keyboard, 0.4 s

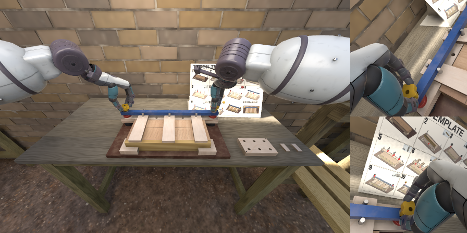R 186 293 476, -2 100 0, 39 0 92, 24, tips 21 34 153, 30 80 154, 5 78 154. L -241 292 477, -1 100 1, -54 0 -84, 24, tips 23 -36 153, 30 -81 154, 5 -78 156. Camera 423, 0 60 80, 100 0 0

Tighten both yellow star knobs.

R> d1 r1 w1 e32 x15 L> a1 f1 e32 x15
